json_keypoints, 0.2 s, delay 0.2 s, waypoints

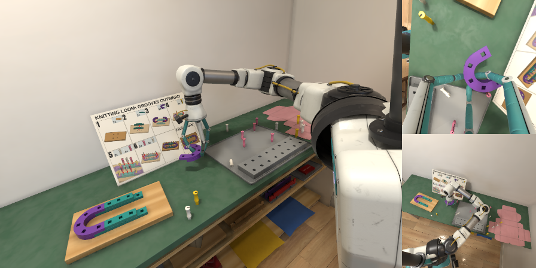R 512 -242 883, 0 -1 -100, 74 -67 0, 28, tips 0 -19 198, 19 11 199, -17 10 198. Base. Camera 159 288 1271, 48 -76 -44, -87 -49 -11
{"arm": {"points": [511.9, -241.9, 1003.4, 494.1, -226.6, 883.4, 529.4, -258.4, 883.5], "thumb": [0.0, -19.0, 198.1], "index": [19.3, 11.1, 198.8], "middle": [-16.6, 10.0, 198.1]}, "base": [0.0, 0.0, 0.000]}

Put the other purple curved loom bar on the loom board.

{"arm": {"points": [542.0, -108.6, 1003.5, 526.3, -103.1, 883.5, 557.3, -113.7, 883.5], "thumb": [0.0, -12.6, 196.3], "index": [7.0, 3.2, 194.7], "middle": [-7.6, 7.5, 195.9]}, "base": [0.1, 0.1, 0.000]}
